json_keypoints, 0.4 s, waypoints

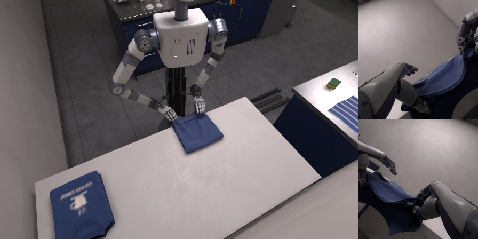R 266 -102 38, 69 46 -56, 46 31 83, 5, tips 16 37 124, 21 57 126, 4 57 125, -12 52 122, -27 53 109. L 259 74 37, 82 -15 -56, -55 9 -83, 96, tips 15 12 123, 21 -106 124, 4 -107 126, -13 -107 122, -27 -102 104. Base. Camera 1082 -290 1183, -57 15 -81, 26 97 0
{"right": {"points": [183.2, -157.9, 104.8, 259.8, -106.1, 27.3, 271.3, -98.3, 47.8], "thumb": [15.8, 37.0, 123.9], "index": [20.9, 56.8, 125.5], "middle": [4.2, 56.7, 124.7], "ring": [-12.3, 51.8, 122.1], "little": [-27.3, 53.2, 109.4]}, "left": {"points": [161.2, 91.9, 103.2, 227.6, 79.9, -11.7, 291.2, 69.1, 84.8], "thumb": [14.6, 11.6, 123.1], "index": [21.3, -106.1, 124.1], "middle": [3.9, -106.6, 125.6], "ring": [-13.0, -106.5, 121.8], "little": [-27.1, -101.7, 103.6]}, "base": [0.0, 0.0, 0.000]}

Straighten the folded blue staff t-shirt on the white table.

{"right": {"points": [183.2, -157.9, 104.8, 260.9, -105.3, 29.3, 270.1, -99.0, 45.9], "thumb": [16.8, 49.9, 119.6], "index": [20.7, 48.8, 122.6], "middle": [4.4, 54.5, 123.1], "ring": [-12.3, 52.4, 122.0], "little": [-27.2, 53.1, 109.4]}, "left": {"points": [161.6, 92.8, 119.4, 228.2, 80.8, 4.5, 291.7, 70.1, 101.0], "thumb": [14.7, 11.8, 123.4], "index": [21.2, -105.1, 124.6], "middle": [3.9, -105.7, 125.6], "ring": [-13.0, -106.5, 121.9], "little": [-27.7, -104.5, 101.9]}, "base": [-0.1, -0.1, 0.000]}
